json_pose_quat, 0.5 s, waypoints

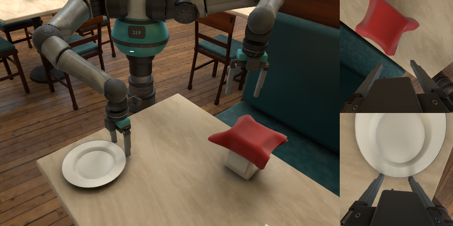R 426 -11 776, 1 0 -100, -70 -71 -1, 70. L 340 377 976, 0 0 -100, 0 -100 0, 80. Camera 1052 160 1429, -79 -1 -62, -5 100 5
{"right": {"position": [0.426, -0.011, 0.776], "rotation": [0.002, -0.926, 0.378, -0.002], "gripper": 0.070}, "left": {"position": [0.340, 0.377, 0.976], "rotation": [0.000, -1.000, -0.001, 0.000], "gripper": 0.080}}

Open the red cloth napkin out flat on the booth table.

{"right": {"position": [0.454, -0.038, 0.777], "rotation": [0.002, -0.926, 0.378, -0.003]}}
